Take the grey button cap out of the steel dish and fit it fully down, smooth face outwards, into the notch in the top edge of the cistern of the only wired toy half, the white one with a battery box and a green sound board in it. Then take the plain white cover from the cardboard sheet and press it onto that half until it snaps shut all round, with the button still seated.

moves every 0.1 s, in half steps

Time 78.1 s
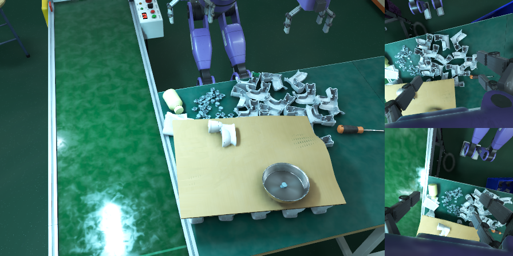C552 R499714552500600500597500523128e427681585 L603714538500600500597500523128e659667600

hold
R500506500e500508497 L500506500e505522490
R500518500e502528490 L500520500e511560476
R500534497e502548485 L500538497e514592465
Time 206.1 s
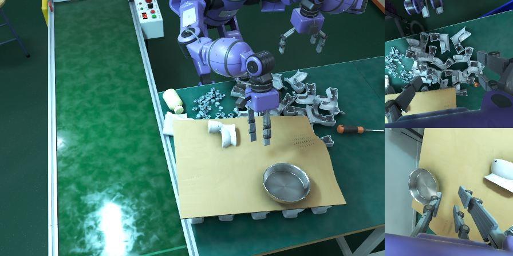C552 R560750442512589456477546586037e501724530 L603737538500600500597500522128e663713584

R434478576532516503500
R431482576532516503500
R429490570528518504500
R425500566524520503500e436488513
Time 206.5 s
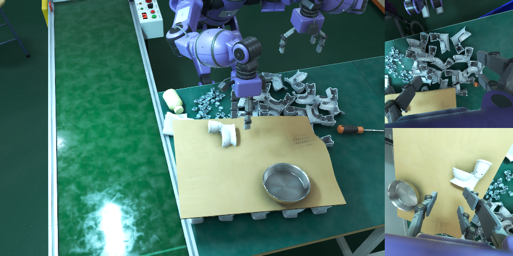C552 R543746460505597477489524596060e490722532 L604737538500600500597500522128e663713584

R421508562523522501500e420474522
R418514556520522501500e421470526
R430520545517520501500e437480523 Le500500503
R449518533513514499500e451482520 Le499500501
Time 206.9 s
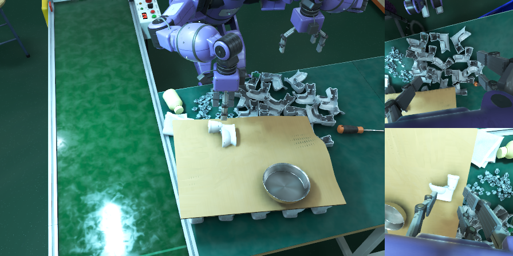C552 R527748471501599488504512599060e473717537 L603736538500600500597500522128e663712585

R471522521508508500500e471498510
R490510507504504499500e490496504
R499506501
hold
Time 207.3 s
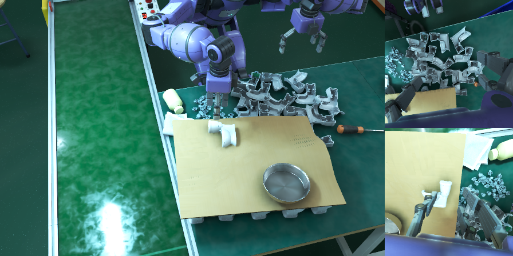C552 R523751474501600492508507599060e469716539 L603737538500600500597500522128e662713584

R499502501
hold
hold
hold
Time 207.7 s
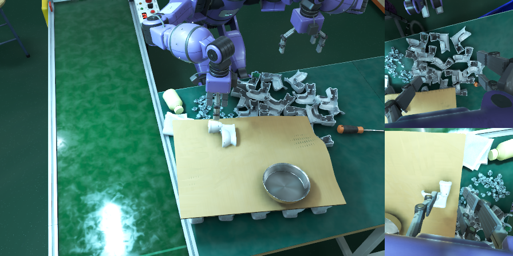C552 R523752474501600493508507599060e469716539 L603737538500600500597500522128e663713584

hold
hold
R502508496501500501500
R503516492
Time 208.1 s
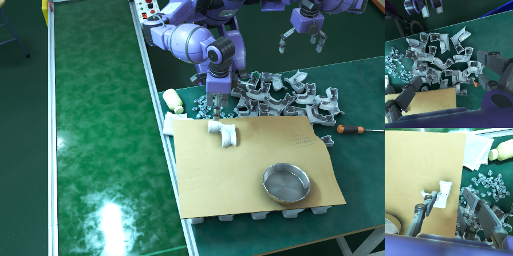C552 R523753474501600493508507599060e469717538 L603737538500600500597500522128e663713584

R503528486501502504500
R502538485501504504500
R503542486
R502542487501502501500
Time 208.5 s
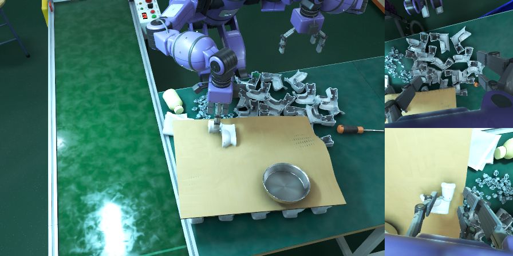C552 R524761471498600494510506599060e472720537 L603737538500600500597500522128e663713584

R500538492
R500532497
R500522500
R499512499
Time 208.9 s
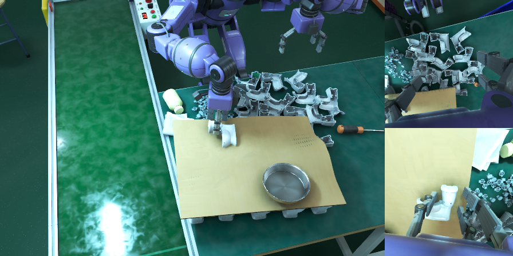C552 R524767470498600495510506599060e472723536 L603737538500600500597500522128e663713584

R500506500
hold
hold
R500500500500500500470
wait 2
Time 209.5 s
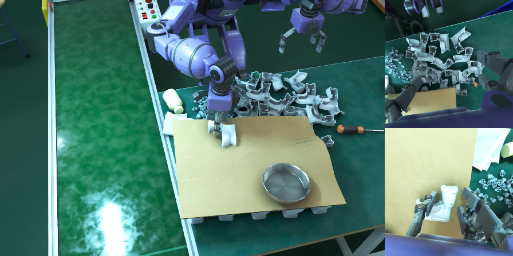C552 R524767470498600495510506599060e472723536 L603737538500600500597500522128e663713584

hold
hold
hold
hold
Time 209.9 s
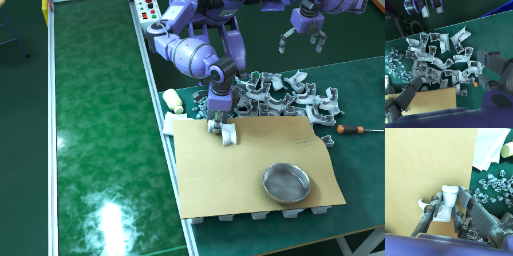C552 R524767470498600495510506599034e472723536 L603737538500600500597500522128e663713584

hold
R500494500500500500495
R499486501
R500476506
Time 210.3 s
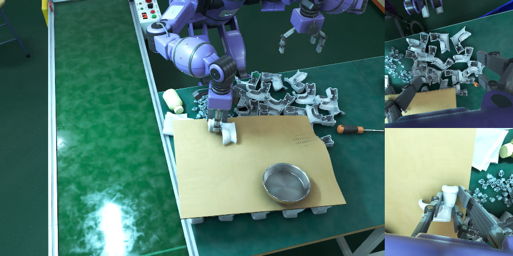C552 R523766470498600495510505599034e472722536 L603737538500600500597500522128e663713584

R498468513
R496468534
R492472556
R490476569
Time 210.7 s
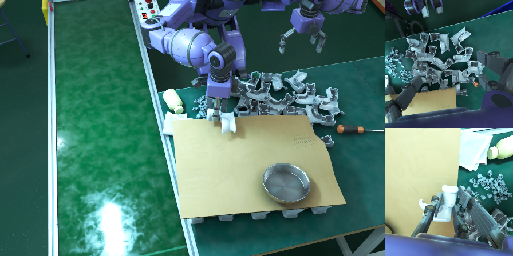C552 R522759479498600494510507599033e467720539 L603737538500600500597500522128e663713584

R491480570
R492486556
R496492537
R498496518
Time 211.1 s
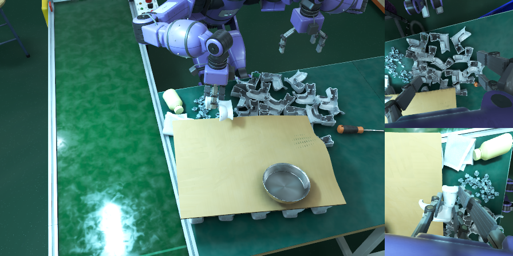C552 R521756489498600494510506599033e459719543 L603737538500600500597500522128e663713584

hold
hold
hold
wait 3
R504500504500490500500
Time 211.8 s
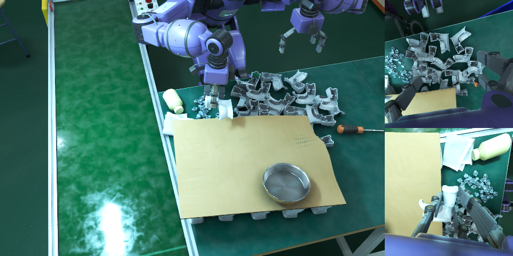C552 R521756490498600495509506599033e459718543 L603737538500600500597500522128e663713584

R508500509500476500500
R515498516501458501500
R522498524503442503500
R526498525503434503500
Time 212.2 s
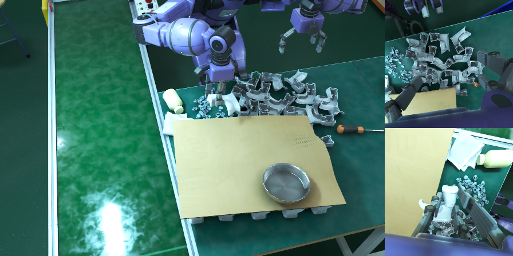C552 R525756494498600495474504596033e459719543 L603737538500600500597500522128e663713584

R527500527503432503500e506496497
R527500527504430502500
R526498528504430502500
R526498528503430503500e509484498
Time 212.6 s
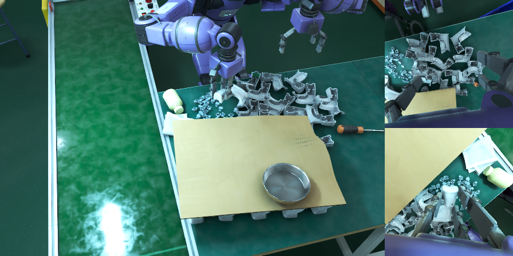C552 R530756500499600497429501570033e461719542 L603737538500600500597500522128e663713584

R526498528503430503500e507480499
R528496528503430500500
R527498527503430500500
R526498525503430500500
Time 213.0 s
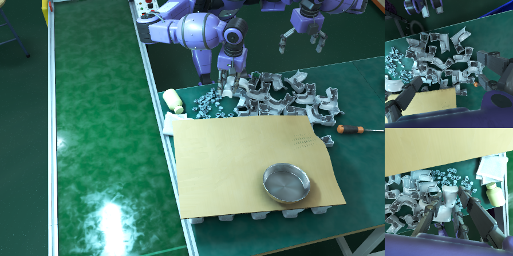C552 R536755505499600498405500530033e463717541 L603737538500600500597500522128e663713584

R526498528503432500500
R526498528503432500500e513500494
R527498527503430500500e509482498
R527500527503430500500e509484498
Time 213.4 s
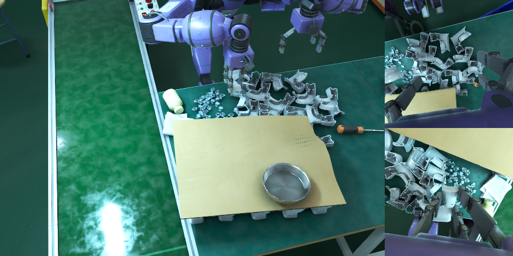C552 R542755512499600499404499471033e465716540 L603737538500600500597500522128e663713584

R526500528501430499500e512496495
R526506528504430499500e515506492
R526510528504430499500
R526512528503430500500
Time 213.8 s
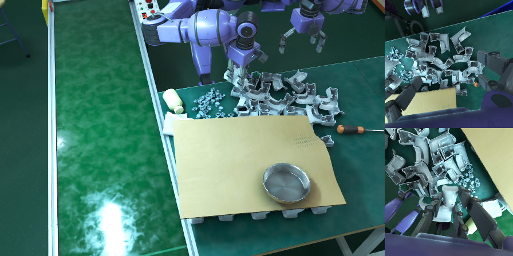C552 R548756518500600501432501427033e469716539 L603737538500600500597500522128e662714584

R527512527503430500500e520496492
R526514525506430500500e522490494
R526514525504430499500e519496494
R526514528506430497500
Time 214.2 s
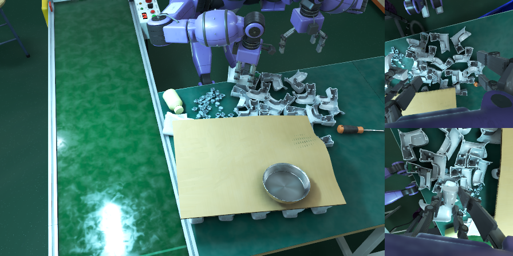C552 R553759524499600504479503402033e473716537 L603737538500600500597500522128e663713584

R526514528506432497500
R526514528504432496500
R524514527504430496500
R527512527504430496500
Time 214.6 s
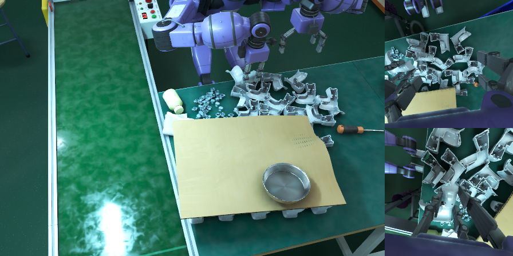C552 R559762530498600507532507405033e478719535 L603737538500600500597500522128e663713584

R527514527506430495500
R526514528505430493500e520514492
R524514527505432493500e522506494
R524512527505434493500e519494497
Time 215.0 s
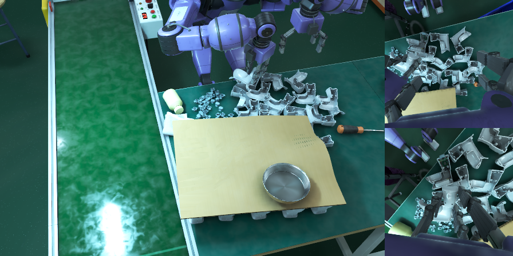C552 R564765535498600509571508430033e483722533 L603737538500600500597500522128e663713584

R524512524505438493500e514492498
R519508518503452494500
R511506512503470497500
R504504504501486499500
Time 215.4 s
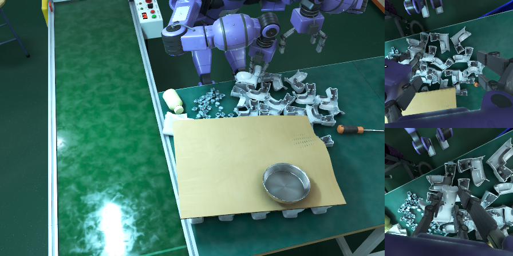C552 R568767539498599512592506461033e486722532 L603737538500600500597500522128e663713584

hold
hold
R500500500500500500500
R500500500
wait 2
R501502510
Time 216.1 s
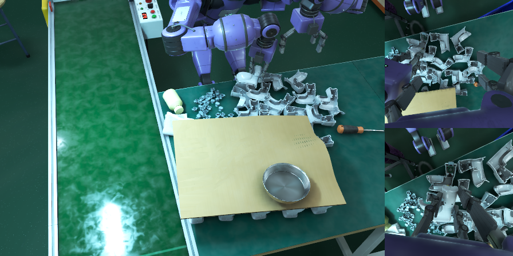C552 R568767539498599512592506462033e486723532 L603737538500600500597500522128e663713584

R505506520
R508512536
R510516550
R510520553
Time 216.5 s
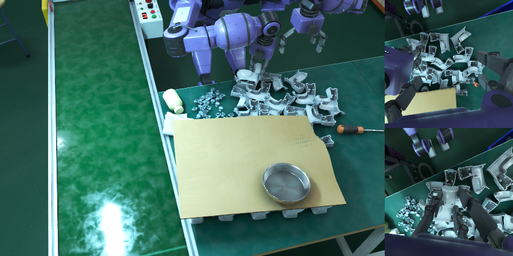C552 R570770547498599511592506462033e488723532 L603737538500600500597500522128e663713584

R509524546501498499500
R507528531
R503530519
R501532510
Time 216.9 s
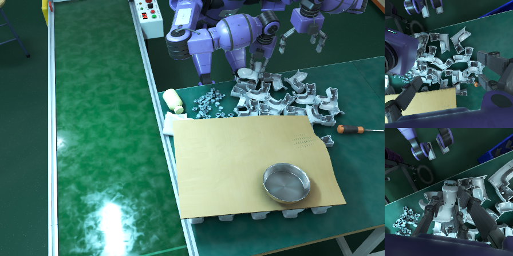C552 R571776554499599512593506462033e490727531 L603737538500600500597500522128e663713584

R501530504e499512499
R500524503e500506500
R500514500
R500506500
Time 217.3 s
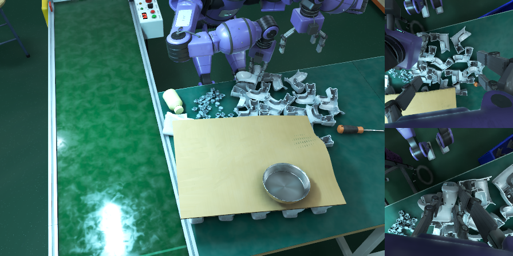C552 R571781555499599512592506462034e490729531 L604737538500600500597500522128e663713584

hold
R500500500
hold
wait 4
R500504500499500501490
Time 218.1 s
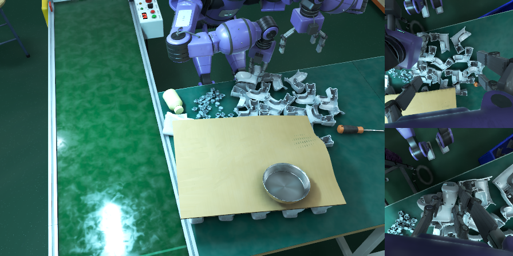C552 R571781555499599512592506462035e490729531 L603737538500600500597500522128e663713584

R500508500
R500508500
R500506500
R501504501
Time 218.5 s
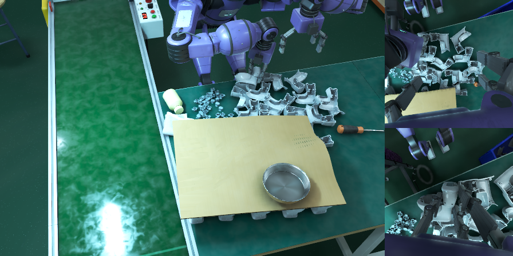C552 R571783555498599511592506462035e490730531 L603737538500600500597500522128e663713584

R501504501
R500504500
R499506501
R499506501501500501500
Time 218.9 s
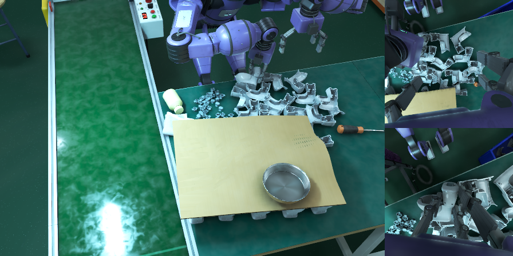C552 R572783555499599511592505462035e490730531 L603737538500600500597500522128e663713584

hold
hold
R499500501
R497496500
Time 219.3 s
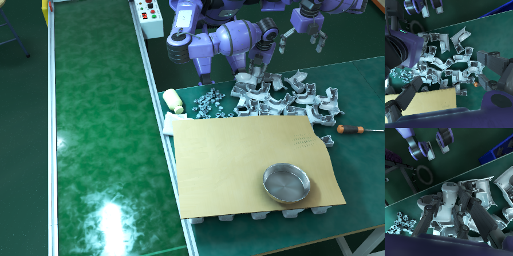C552 R571783555498599512592506462035e490730531 L603737538500600500597500522128e663713584

R500496500
R501498501
R500502503
R499504501
